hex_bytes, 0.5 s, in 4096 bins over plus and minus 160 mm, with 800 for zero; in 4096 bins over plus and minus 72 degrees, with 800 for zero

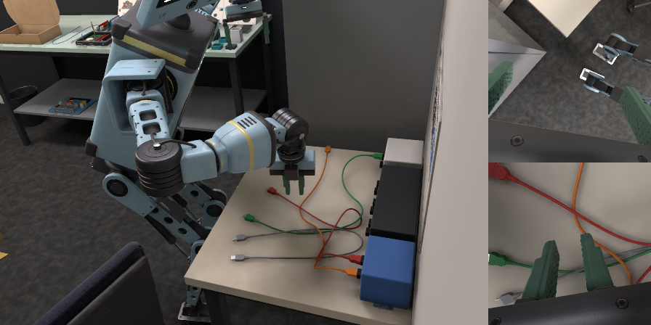R 50 730 919, 2 99 14, 99 0 -16, 24. L -41 495 1394, 6 95 -32, -99 0 -17, 110. Base. Camera 819, -6 56 82, 99 11 0

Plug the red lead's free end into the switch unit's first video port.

B065B195F8877F9407C86800800800800800800000800800800
